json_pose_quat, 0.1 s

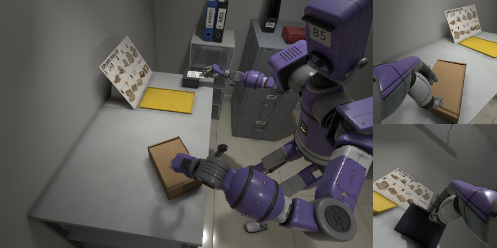R 356 -623 81, 83 -23 -50, 48 -13 87, 0, tips 15 38 125, 24 53 126, 6 53 125, -10 40 66. L 578 134 175, -22 -36 -91, -85 53 0, 40, tips 15 -19 124, 21 -74 125, 4 -74 125, -12 -75 121. Base. Camera 669 536 805, -13 -69 -71, -99 14 4
{"right": {"position": [0.356, -0.623, 0.081], "rotation": [0.398, 0.690, 0.525, 0.301], "gripper": 0.000, "thumb": [0.015, 0.038, 0.125], "index": [0.024, 0.053, 0.126], "middle": [0.006, 0.053, 0.125], "ring": [-0.010, 0.040, 0.066]}, "left": {"position": [0.578, 0.134, 0.175], "rotation": [0.189, 0.472, -0.855, 0.105], "gripper": 0.040, "thumb": [0.015, -0.019, 0.124], "index": [0.021, -0.074, 0.125], "middle": [0.004, -0.074, 0.125], "ring": [-0.012, -0.075, 0.121]}, "base": [0.000, 0.000, 0.000]}

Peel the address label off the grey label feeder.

{"right": {"position": [0.356, -0.623, 0.080], "rotation": [0.397, 0.690, 0.525, 0.301], "thumb": [0.017, 0.055, 0.118], "index": [0.021, 0.044, 0.122], "middle": [0.005, 0.045, 0.121], "ring": [-0.010, 0.040, 0.063]}, "left": {"rotation": [0.189, 0.472, -0.855, 0.104]}}
